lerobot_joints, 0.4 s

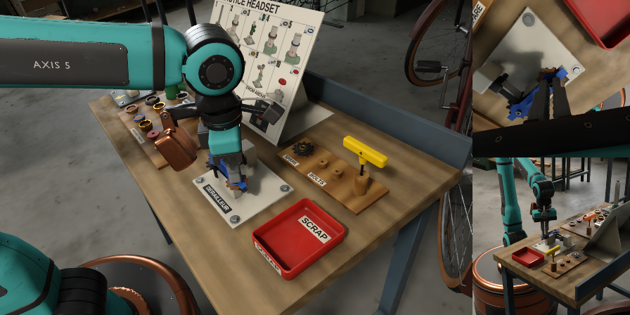R joints -2 -16 123 0 73 -167, 476 18 883, 0 1 -100, -19 -98 -1, 7. Camera 444 -429 1291, 7 77 -64, 96 -22 -15
{"j1.pos": -2.3, "j2.pos": -16.4, "j3.pos": 123.3, "j4.pos": 0.4, "j5.pos": 72.8, "j6.pos": -166.8, "grip.pos": 6}

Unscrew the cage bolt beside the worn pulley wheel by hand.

{"j1.pos": -2.4, "j2.pos": -16.4, "j3.pos": 123.2, "j4.pos": -0.1, "j5.pos": 73.1, "j6.pos": -151.8, "grip.pos": 20}
